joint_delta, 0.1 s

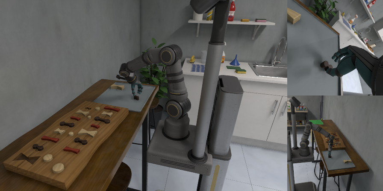R joints 23 6 4 114 -40 69 114, 353 -216 50, 0 0 -100, -42 -91 0, 32, tips 13 17 105, 20 62 105, 5 62 105. Torso joints 590. Base. Camera -6 864 580, 25 -87 -43, -96 -28 1

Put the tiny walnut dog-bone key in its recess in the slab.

R499501501502499499503499t500500500i500499500m500500500 B500500500
